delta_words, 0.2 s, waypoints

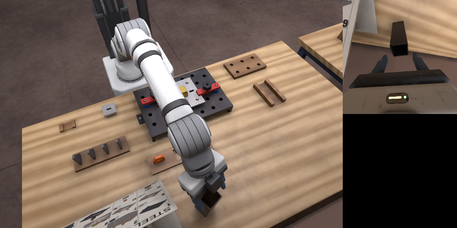R 75 564 120, 26 92 -30, 75 0 66, 70. Base. Camera 1522, -4 83 55, 100 5 0

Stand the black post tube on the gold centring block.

R down 5 tipnear 1 B500500500
